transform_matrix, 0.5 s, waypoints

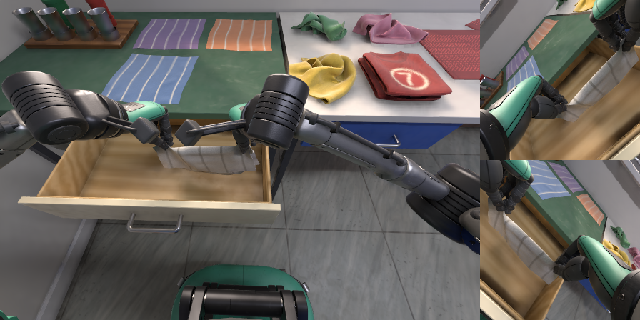R 444 13 812, 1 0 -100, 96 27 1, 0, tips 14 38 125, 18 50 125, 4 49 126, -13 47 122, -28 49 110. L 446 189 811, 2 0 -100, -97 25 -2, 0, tips 15 -41 125, 23 -51 126, 4 -51 125, -13 -47 122, -27 -49 109. Base. Camera 192 4 1153, 53 3 -85, 4 -100 -1
right matrix: -0.270 0.963 0.014 0.444 0.963 0.270 0.001 0.013 -0.003 0.014 -1.000 0.812; gripper: 0.000; thumb: 0.014 0.038 0.125; index: 0.018 0.050 0.125; middle: 0.004 0.049 0.126; ring: -0.013 0.047 0.122; little: -0.028 0.049 0.110
left matrix: -0.248 -0.969 0.015 0.446 -0.969 0.248 -0.004 0.189 0.000 -0.016 -1.000 0.811; gripper: 0.000; thumb: 0.015 -0.041 0.125; index: 0.023 -0.051 0.126; middle: 0.004 -0.051 0.125; ring: -0.013 -0.047 0.122; little: -0.027 -0.049 0.109
base: 0.000 0.000 0.000

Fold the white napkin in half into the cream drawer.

right matrix: -0.270 0.963 0.009 0.448 0.963 0.270 0.002 0.012 -0.001 0.009 -1.000 0.810; thumb: 0.018 0.064 0.114; index: 0.019 0.036 0.120; middle: 0.005 0.041 0.122
left matrix: -0.248 -0.969 0.010 0.450 -0.969 0.248 -0.002 0.189 0.000 -0.011 -1.000 0.808; gripper: 0.001; thumb: 0.018 -0.067 0.114; index: 0.020 -0.037 0.120; middle: 0.005 -0.044 0.122; little: -0.027 -0.050 0.109
base: -0.014 0.001 0.000
